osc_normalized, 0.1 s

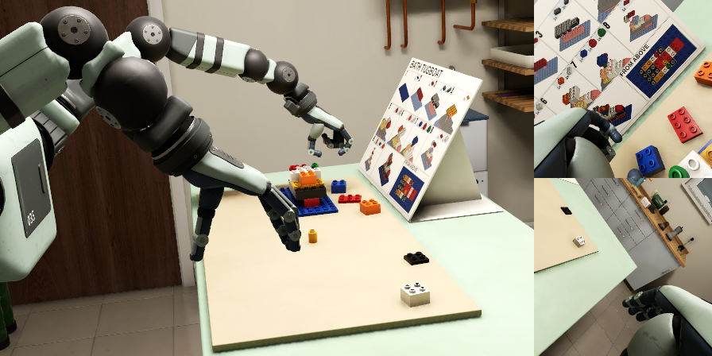R 463 -371 213, 0 0 -100, 98 21 0, 81, tips 13 -10 103, 18 89 104, 3 89 105, -11 90 102. L 634 438 95, -4 -5 -100, -99 -13 5, 23, tips 13 -15 90, 13 -64 91, 6 -37 63, -8 -34 55. Base. Camera 496 -1109 490, 0 96 -27, 100 -2 -8

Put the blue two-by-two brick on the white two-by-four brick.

[0.000, 0.000, 0.000, 0.000, 0.000, 0.000, -1.00, 0.000, 0.000, 0.000, 0.000, 0.000, 0.000, 0.000, 0.000, 0.000, 0.000, 0.000, 0.000, 0.013, 0.011, -0.009, 0.008, -0.005, 0.102, 0.44, 0.000, 0.000, 0.000, 0.000, 0.000, 0.000, 0.000, 0.000, 0.000, 0.000, 0.000, 0.000, 0.000, 0.000, 0.000]
